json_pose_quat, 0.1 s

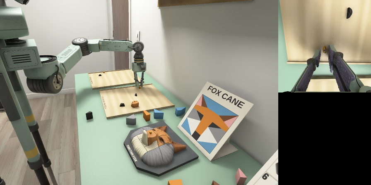R 761 25 887, -3 -12 -99, -97 23 0, 20. Base. Camera 216 -781 1311, 50 74 -45, 83 -55 2
{"arm": {"position": [0.761, 0.025, 0.887], "rotation": [0.046, 0.618, -0.784, 0.038], "gripper": 0.020}, "base": [0.000, 0.000, 0.000]}

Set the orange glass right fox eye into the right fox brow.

{"arm": {"position": [0.761, 0.025, 0.881]}}
